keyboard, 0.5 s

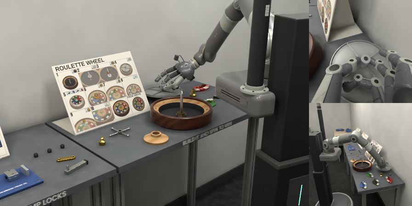R 54 639 1962, -78 61 -15, -23 -5 97, 20, tips 0 -10 174, 30 60 178, 0 33 179, -30 -25 119. Base. Camera 701, 0 35 94, 100 0 0

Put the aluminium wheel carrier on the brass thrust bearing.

> r15 x15
